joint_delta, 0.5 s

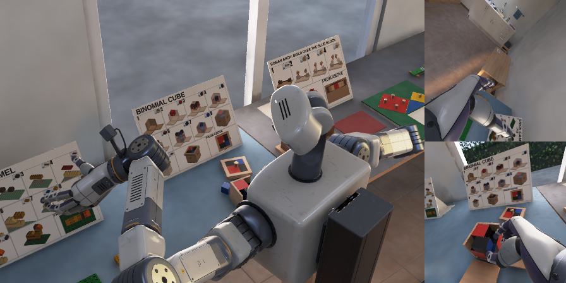R joints -19 70 -26 105 51 5 66, 426 -313 818, 23 74 -62, 95 -30 0, 19, tips 15 23 124, 15 71 126, 6 43 74, -10 41 65, -22 39 59. L joints 27 120 9 137 -105 94 3, 403 438 1355, 93 16 -34, 28 -89 35, 96, tips 15 12 123, 21 -106 124, 4 -106 125, -13 -107 122, -28 -104 102. Torso joints 745. Base. Camera -484 860 2225, 54 -55 -63, -71 -71 1

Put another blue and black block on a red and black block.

R361183808616294179464487t500510500i500491500m500500500r500500500l500500500 L498500500499499499500500 B500500500
